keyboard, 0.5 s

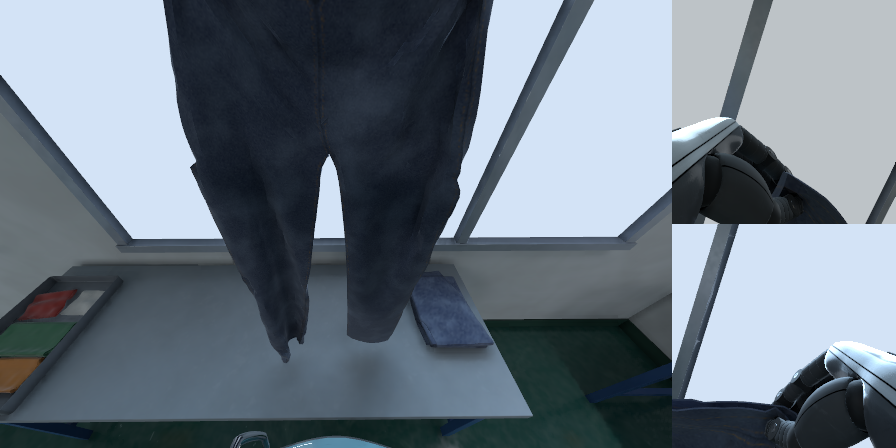R 166 -78 375, -44 78 44, 7 -46 88, 0, tips 15 43 122, 21 57 125, 4 56 124. L -170 -79 375, 89 42 20, 14 17 -98, 0, tips 15 -42 122, 20 -55 125, 4 -55 125. Base. Head 0 40. Camera 1014, 0 64 77, 100 0 0

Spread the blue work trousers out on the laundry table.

-
